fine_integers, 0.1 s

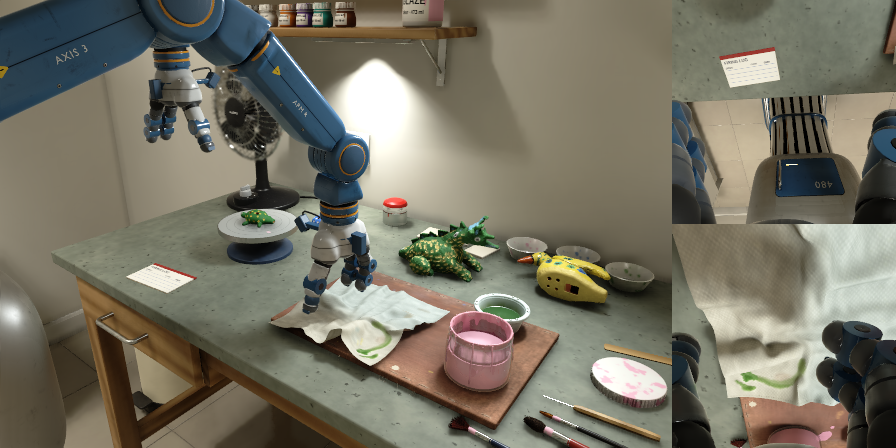R 561 -273 85, 1 0 -100, 100 -5 1, 80, tips 0 -68 116, 15 34 117, -15 35 117. L 514 50 298, 0 0 -100, 0 -100 0, 115, tips 0 72 116, 15 -71 117, -15 -71 117. Camera -23 -741 491, 72 59 -37, 63 -78 -1
56145,-27339,8542,22740,21597,112,8035,0,-6849,11643,1537,3400,11729,-1542,3491,11708,51412,5032,29787,-31413,6,18,11460,0,7198,11557,1522,-7067,11728,-1518,-7067,11728

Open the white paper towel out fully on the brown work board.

54429,-26663,8866,22765,21612,81,7038,0,-5968,11581,1537,3089,11751,-1542,3077,11730,51420,5034,29781,-31416,6,4,11460,0,7198,11557,1522,-7067,11728,-1518,-7067,11728
